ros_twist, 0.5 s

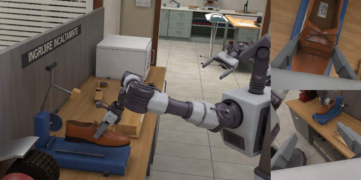R 381 -99 406, -2 93 -38, 94 14 30, 104. L 495 520 155, 36 40 -84, 75 -67 0, 74. Camera -773 1326 888, 74 -59 -32, -61 -79 6

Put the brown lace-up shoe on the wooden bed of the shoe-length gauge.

right_twist: {linear: {x: 0.000, y: 0.000, z: 0.000}, angular: {x: 0.00, y: 0.00, z: 0.00}}
right_gripper: {position: 0.104}
left_twist: {linear: {x: 0.013, y: -0.021, z: 0.004}, angular: {x: -0.01, y: 0.01, z: -0.09}}
left_gripper: {position: 0.065}
